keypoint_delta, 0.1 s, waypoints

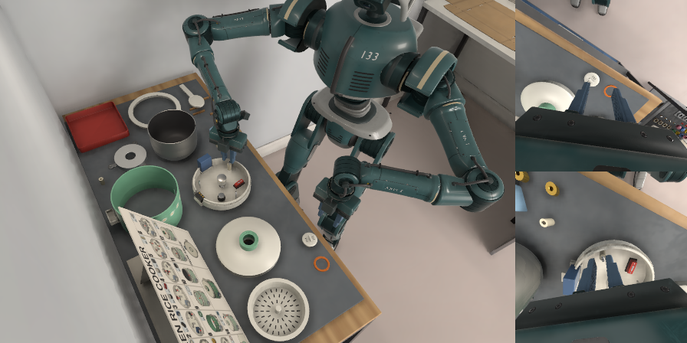R -49 972 796, 0 100 0, 92 0 -39, 18. L 243 903 537, 0 100 0, 76 0 -65, 40. Base. Camera 1046, 4 79 61, 100 -5 0

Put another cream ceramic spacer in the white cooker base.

R489486526498500488503500510 L501500502497500497497500497 B500500500
